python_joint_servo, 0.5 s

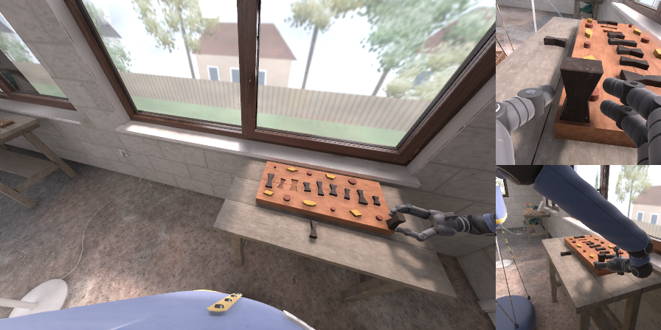R joints 78 68 -115 73 -39 76 103, 662 -527 86, -5 94 -33, 100 7 4, 57, tips 0 -40 177, 15 39 178, -15 39 178. Torso joints 716. Base. Camera 133 14 795, 68 21 -71, 29 -96 -1
arm.servo_j([1.358, 1.195, -2.004, 1.268, -0.676, 1.322, 1.805])
arm.gripper.move(0.057)
arm.move_thumb(0.000, -0.040, 0.177)
arm.move_index(0.015, 0.039, 0.178)
arm.move_middle(-0.015, 0.039, 0.178)
torso.move(0.716)
base.move(0.000, 0.000, 0.000)

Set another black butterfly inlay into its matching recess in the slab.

arm.servo_j([1.562, 1.246, -1.986, 1.536, -1.004, 0.682, 1.691])
arm.move_thumb(0.000, -0.041, 0.176)
arm.move_index(0.015, 0.038, 0.178)
torso.move(0.721)
